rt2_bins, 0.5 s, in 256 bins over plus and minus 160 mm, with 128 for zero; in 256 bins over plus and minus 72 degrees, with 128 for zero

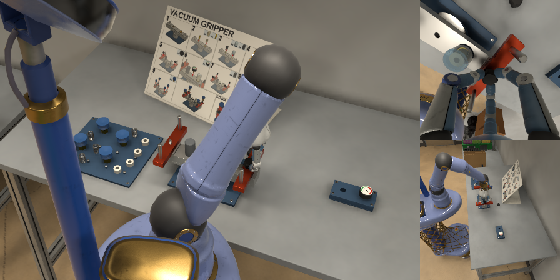R 411 -124 129, 0 0 -100, -15 -99 0, 21, tips 0 -19 146, 17 7 146, -14 10 146. Base. Camera -602 -137 1145, 73 9 -68, 13 -99 1

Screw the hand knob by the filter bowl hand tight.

0 129 129 128 128 128 120 245 129 128 128 127 129 128 128 127 129 128 128 128
